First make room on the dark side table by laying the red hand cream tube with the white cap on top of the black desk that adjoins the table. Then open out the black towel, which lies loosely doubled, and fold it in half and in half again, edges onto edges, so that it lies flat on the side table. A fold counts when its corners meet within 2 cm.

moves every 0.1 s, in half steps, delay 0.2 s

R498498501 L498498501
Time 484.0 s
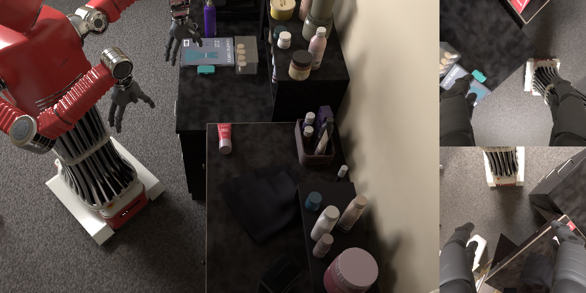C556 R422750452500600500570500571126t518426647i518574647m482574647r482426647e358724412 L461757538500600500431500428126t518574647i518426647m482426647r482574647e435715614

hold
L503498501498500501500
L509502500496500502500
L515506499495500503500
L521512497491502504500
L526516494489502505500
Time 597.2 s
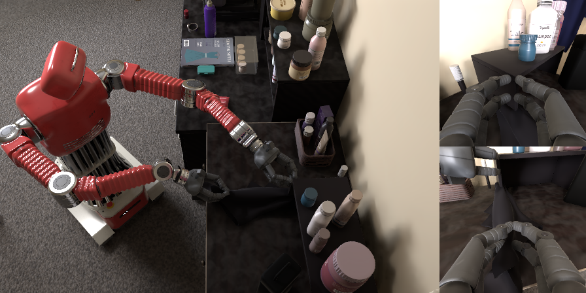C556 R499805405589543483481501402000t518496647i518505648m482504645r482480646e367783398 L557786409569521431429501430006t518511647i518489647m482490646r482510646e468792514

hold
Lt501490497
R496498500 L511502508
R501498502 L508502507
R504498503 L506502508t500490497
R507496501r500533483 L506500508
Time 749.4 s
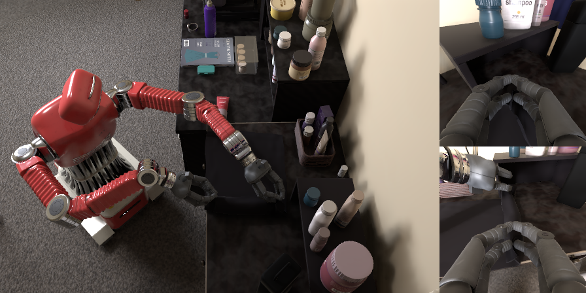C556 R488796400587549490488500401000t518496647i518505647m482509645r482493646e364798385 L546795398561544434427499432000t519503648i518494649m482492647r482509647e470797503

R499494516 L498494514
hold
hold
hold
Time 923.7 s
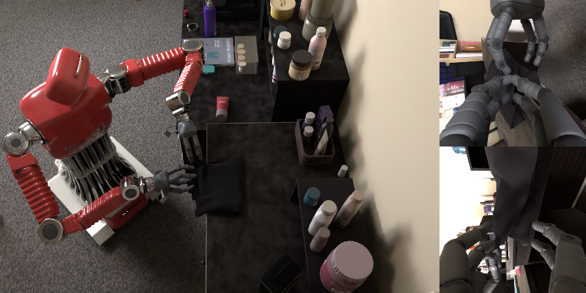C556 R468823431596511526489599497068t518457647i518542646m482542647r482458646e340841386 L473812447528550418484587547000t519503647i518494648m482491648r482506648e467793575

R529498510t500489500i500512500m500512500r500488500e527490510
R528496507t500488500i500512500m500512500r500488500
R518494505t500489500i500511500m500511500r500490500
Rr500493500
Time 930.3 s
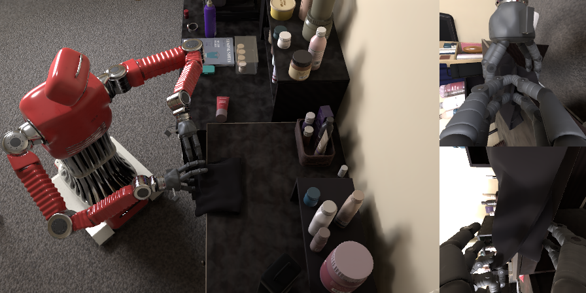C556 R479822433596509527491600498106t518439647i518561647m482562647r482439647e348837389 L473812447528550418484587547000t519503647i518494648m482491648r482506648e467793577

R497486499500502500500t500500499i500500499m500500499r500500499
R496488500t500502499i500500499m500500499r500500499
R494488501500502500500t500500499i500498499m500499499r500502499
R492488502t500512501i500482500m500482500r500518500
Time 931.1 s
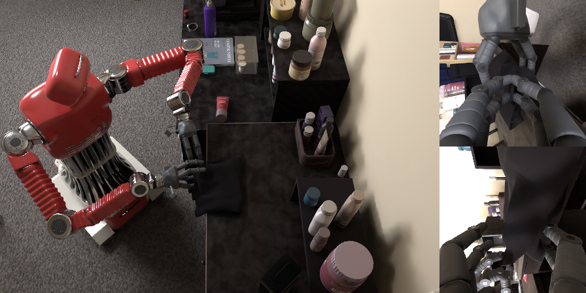C556 R477817433596509525492600498077t518450648i518544647m482545648r482456647e348837389 L473812447528550418484587547000t519503647i518494648m482491648r482506648e467793577

R487490502499504503500t500505500i500496500m500495500r500504500
R489488501499504503500t500506500i500495500m500495500r500505500
R489486501501504502500i500495500m500494500r500505500
R490490502501504502500i500495500m500495500r500505500
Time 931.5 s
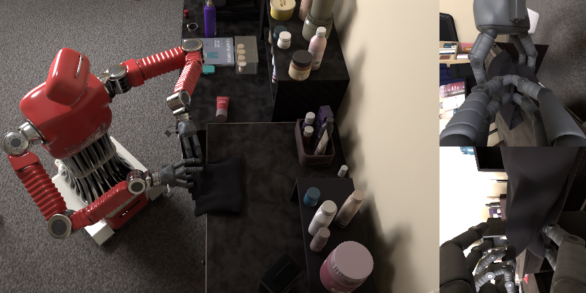C556 R475816433597510522491600498080t518451646i518547646m482548646r482453646e347839390 L473812447528550418484587547000t519503647i518494648m482491648r482506648e467793577

R488492503499502503500t500503500i500495500m500495500r500505500
R488492503499502503500t500504500i500495500m500495500r500505500
R489492501t500505500i500496500r500504500
Rt500502500i500497500m500497500r500503500
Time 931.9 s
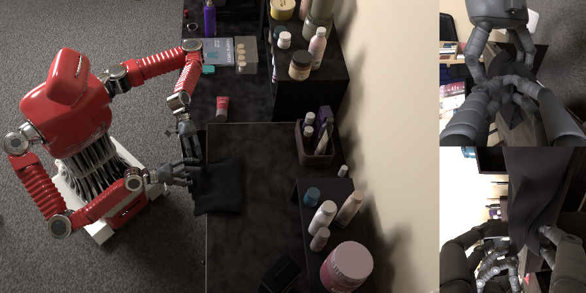C556 R473814433597511520489599498069t518456646i518542646m482542646r482458646e347840390 L473812447528550418484587547000t519503647i518494648m482491648r482506648e467793577

Rt500507499i500489499m500489499r500511499
R498496501t500501500i500499500m500499500r500501500
Rt500503500i500496500m500496500r500504500
Rt500499501i500504501m500504501r500495501
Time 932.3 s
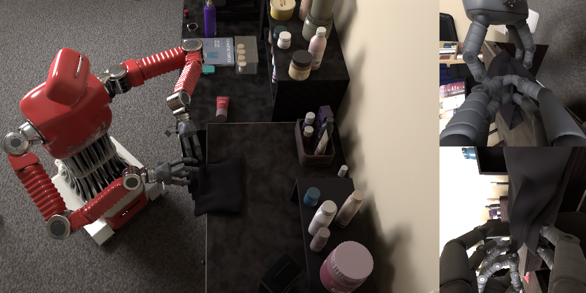C556 R471814433597512519488599498059t518461646i518537646m482537646r482463646e347840390 L473812447528550418484587547000t519503647i518494648m482491648r482506648e467793577

hold
Ri500503500m500503500r500497500
hold
hold
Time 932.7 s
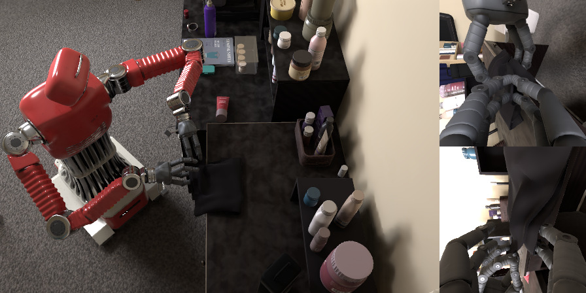C556 R471813433597512519488599498058t518463647i518537647m482537647r482463647e347840390 L473812447528550418484587547000t519503647i518494648m482491648r482506648e467793577

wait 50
L496500500
L490502498497498499500
L488506497495498498500
L488506497495498498500
L488508497
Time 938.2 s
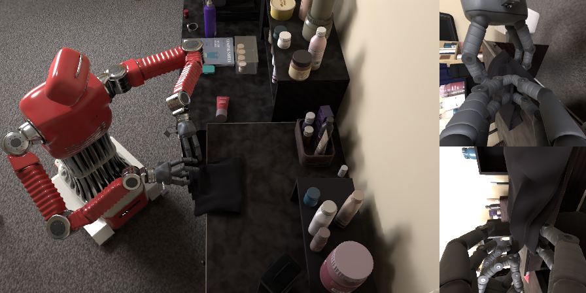C556 R471813433597512519488599498059t518463647i518538647m482537646r482463647e347840390 L472813447528549418484587546000t519503647i518494648m482491648r482506648e467794576

L487506495497500499500
L488506494
L491506495497500499500e502498499
hold
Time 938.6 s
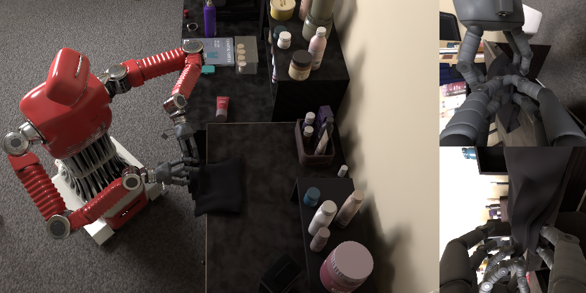C556 R471813433597512519488599498059t518463647i518538647m482537646r482463647e347840390 L469815446530546416485589544000t519503647i518494648m482491648r482506648e467795575

hold
hold
L498498501
hold
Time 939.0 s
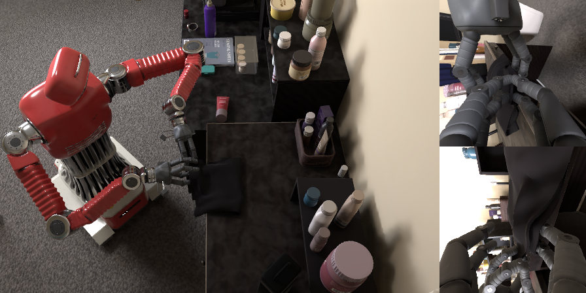C556 R471813433597512519488599498059t518463647i518538647m482537646r482463647e346840390 L468816445530545416485589543000t519503647i518494648m482491648r482506648e467795575

hold
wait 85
R498500501t500504500i500497500m500497500r500503500
R498504501t500504499i500495499m500495499r500505499 L501498502500502500500
R498506501t500512498i500483497m500483497r500517497
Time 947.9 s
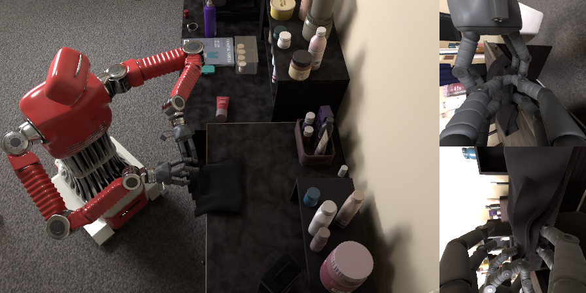C556 R471813433597512519488599498059t518463647i518538647m482537646r482463647e346840390 L468816445530545416485589543000t519503647i518494648m482491648r482506648e467795575

R496504502t500502500i500498500m500498500r500502500
R496504502t500503501i500498501m500499501r500501501 L498498501499502498500
R498506501t500503501i500500502m500500502r500500502e498502496 L500500500
R498508501i500496501m500496501r500504501
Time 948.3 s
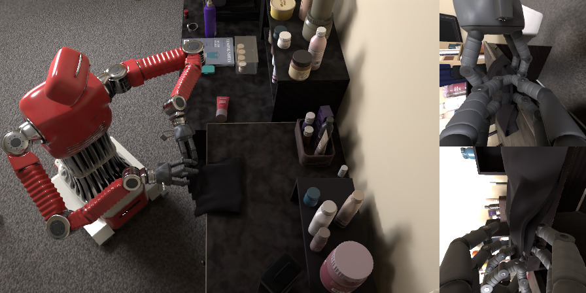C556 R471815433597512519488599498040t518471646i518527645m482527645r482473645e346841390 L468816445529545416485589543000t519503647i518494648m482491648r482506648e467795575

R497506499t500506500i500494500m500492500r500506500
R496504502t500505500i500492500m500491500r500505500
R498504501t500506500m500494500r500506500
R498504501t500505500i500492500m500495500r500509500
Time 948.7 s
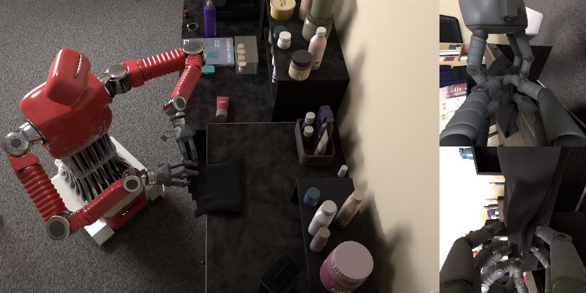C556 R471817433597512519488599498036t518474647i518527647m482527647r482473647e345841390 L469817445529545415486589543000t519503647i518494648m482491648r482506648e467795575

R498502501t500506500i500494500m500495500r500506500
R498502501t500505500i500494500m500495500r500506500
R498504501t500505500i500494500m500495500r500506500
R498502501t500505500i500494500m500495500 L498496501
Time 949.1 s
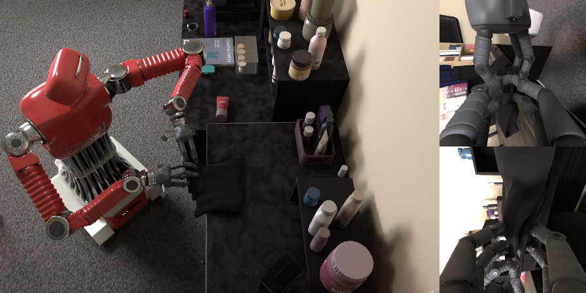C556 R471818433597512519488599498021t518481647i518519647m482519647r482481647e344842390 L469817445529545415486589543000t519503647i518494648m482491648r482506648e467795575

R498500501t500505500i500494500m500495500r500506500
Rt500505500i500494500m500495500r500506500
Rt500505500i500494500m500494500r500506500
Rt500506500i500494500m500494500r500506500
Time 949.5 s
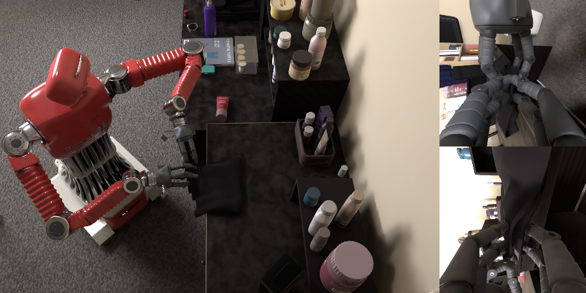C556 R470820433597512519488599498009t518487647i518512647m482514647r482487647e344843390 L468816445529545415486589543000t519503647i518494648m482491648r482506648e467795575

Rt500506499i500493499m500494499r500507499
Rt500508499i500492499m500493499r500508499
Rt500503498i500496498m500492498r500509498
Rt500510496i500487494m500488495r500513494
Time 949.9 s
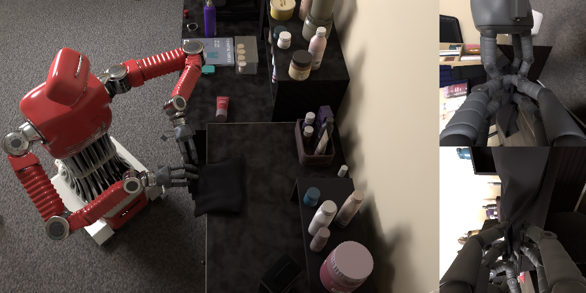C556 R470820433597512519488599498004t518490648i518510648m482511648r482490648e344843390 L468816445529545415486589543000t519503647i518494648m482491648r482506648e467795575

Rt500520490i500472485m500474486r500527485
Rt500528484i500462476m500463476r500537475
Rt500529483i500460474m500462475r500539474
Rr500538474
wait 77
Lt500479487i500533478m500535478r500466478
L498494501t500488493i500521488m500524488r500479488
L500490500t500502499i500503497m500506497r500497497
L500490500t500509500i500495499m500497498r500506499
L500492500500500500500t500511500i500491499m500493498r500509498
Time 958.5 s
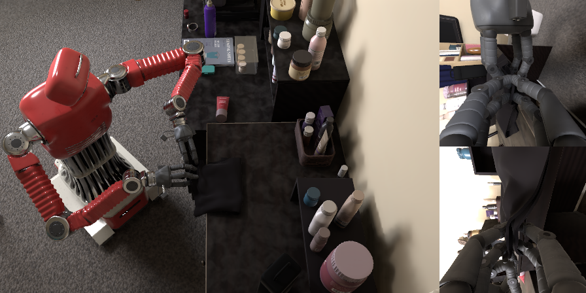C556 R470820433597512519488599498001t518491648i518508648m482509647r482493648e344843390 L468816445529545415486589543000t519503647i518494648m482491648r482506648e467795575

L500492504t500501500i500500499m500501498r500500498
L496494511t499500500i500499500m500499499r500501499
L496494515500498500500t500501500i500498500m500498500r500502500
L494494516500496500500t500507500i500492501m500493501r500506501
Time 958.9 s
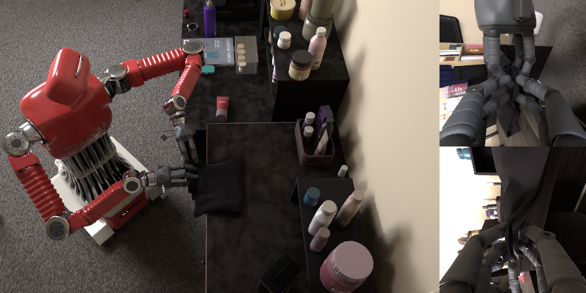C556 R471820433597512519488599498001t518491648i518508648m482509647r482493648e344843390 L469815445528545415486589543008t519513647i518488646m482487646r482513646e467795575

L494494516t500502500i500498500m500499501r500501501
R500490500499502503500 L495494518500498500500t500503500i500496500m500497500r500503500
R503482501498502505500 L497492517500496500500
R503476501 L502488513500488500500t500506500i500495500m500495500r500505500
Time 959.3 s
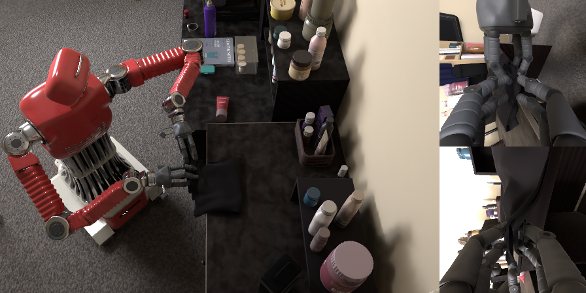C556 R470820433597512519488599498001t518491648i518508648m482509647r482493648e344843390 L468815448530545416485589543014t519515647i518485647m482485647r482515647e466795578

R504478498500500504500 L507486510500482500500t500501500i500499500m500499500r500501500
R504478498500500504500 L510484506500480500500t500504500i500496500m500496500r500504500
R503476501498498505500 L508484507500478500500t500501500i500498500m500498500r500502500
R502476499498500505500 L507484506500478500500t500505500i500495500m500495500r500505500
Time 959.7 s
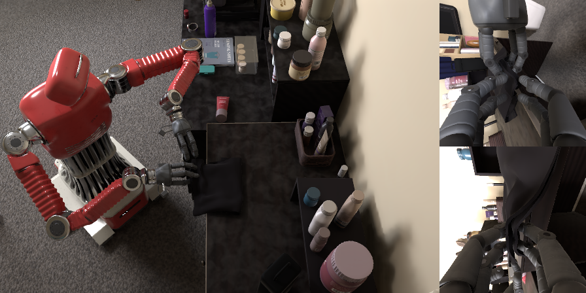C556 R471816433597515518485599497001t518491648i518508648m482509647r482493648e346839389 L469813451537545419482589541020t518518647i518482647m482482647r482518647e466795579

R502474499498500505500e509470491 L510484506500478500500t500501500i500499500m500499500r500501500
R503476501498500505500 L510486502499480498500t500504500i500496500m500496500r500504500
R505476497498500505500 L508484498499482498500t500501500i500499500m500499500r500501500
R506478499500500504500 L510486498499482498500t500505500i500495500m500495500r500505500e510486469
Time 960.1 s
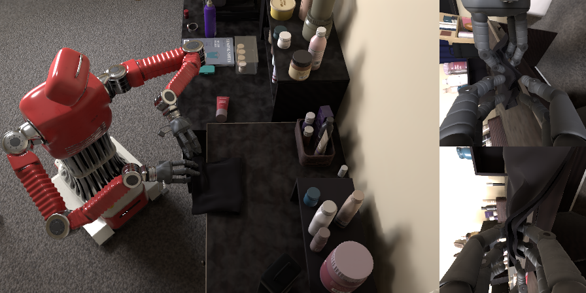C556 R472812432596519519481598496001t518492648i518508648m482509647r482493648e349834388 L471810453549545426475589538026t518521647i518479647m482479647r482521647e468793574

R507478501500500504500 L513486498497482499500t500501500i500499500m500499500r500501500
R505474502499500507500 L510486498497482499500t500504500i500496500m500496500r500504500
R505480502 L510488498499482498500t500506500i500494500m500493500r500506500
R503486501499500503500 Lt500509500i500490500m500490500r500510500
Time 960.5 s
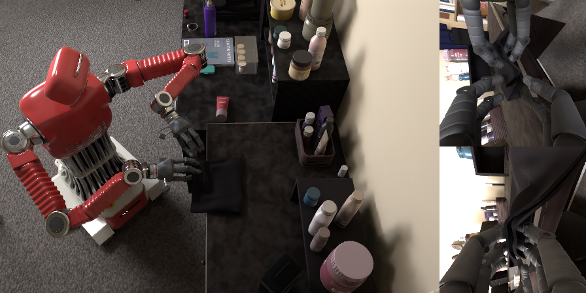C556 R474807432596523518478597496001t518492648i518508648m482509647r482493648e351828387 L474807452560544433471590533033t518525647i518476647m482476647r482524647e470791567

R498492501 L500494500500496500500t500511500i500488500m500488500r500512500
hold
R498496501 Lm500495500
hold
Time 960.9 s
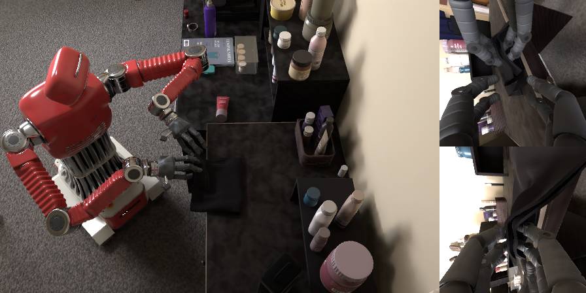C556 R474805432595526518474597495001t518492648i518508648m482509647r482493648e353824387 L476806452565543438469590530049t518533647i518468647m482467647r482532647e471790563

R499496503501500502500 Lt500501500m500499500
R498498501508504507500 L498496501499498498500
R500498500515506513500 L498494501499494498500t500501500i500499500m500499500r500501500
R501498502518506514500 L497492499499494498500
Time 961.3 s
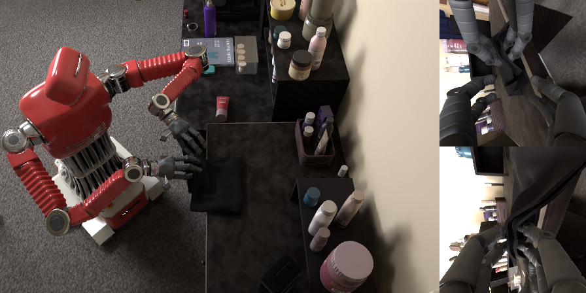C556 R474805432595526518474596495001t518492648i518508648m482509647r482493648e353824387 L476806452565543438469590530059t518538647i518462647m482463647r482538647e471790562

R501496502518506514500 L499490498499494498500t500501500m500499500
R501496502518506514500 L499492498497492499500i500499500r500501500
R501498502518506514500e512488501 L499492498497494499500t500501500m500499500
R500498500518506516500 L497494499499494498500i500499500m500499500r500501500
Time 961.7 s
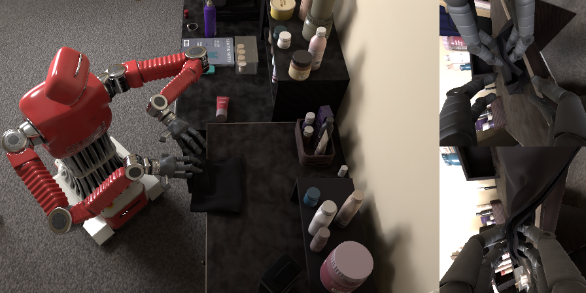C556 R475805432593533518465593509000t518492648i518508648m482509647r482493647e355823389 L476805452568542440468591528060t518538647i518462647m482462647r482538647e472789560

R500498500517506516500 L498492501499494498500i500499500r500501500
R499496503518506516500r500537475 L497490499499494498500m500499500
R499498503517506512500 L498492501499494498500
R500498500508504507500
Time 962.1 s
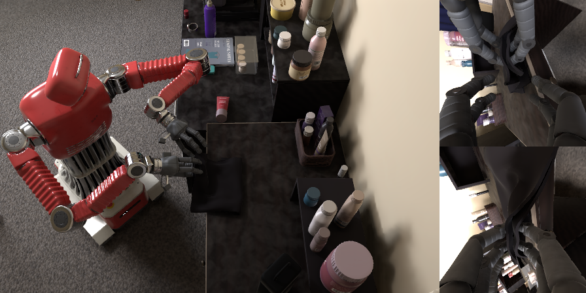C556 R475806432589541519455586523000t518492648i518508648m482509647r482493647e358820389 L476804451571541443468591525062t518539647i518461647m482461647r482539647e472789556

L498498501500498500500
hold
hold
hold
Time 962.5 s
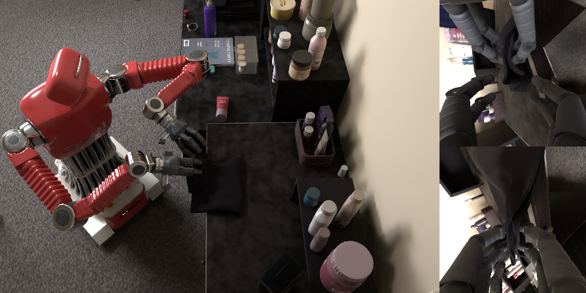C556 R475806432587545519451581530000t518492648i518508648m482509647r482493647e359820390 L476803451573540445468592524062t518539647i518461647m482461647r482539647e473788554

L500498496
L503502488e502496490
L504504485
L502502486
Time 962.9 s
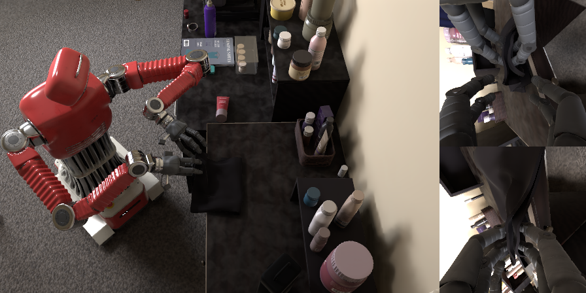C556 R475806432587545519451582530000t518492648i518508648m482509647r482493647e359820390 L476804450573540445468591524062t518539647i518461647m482461647r482539647e473788553

L505498487
L507498488
L510496489
L511494490t500499500i500501500m500501500r500499500
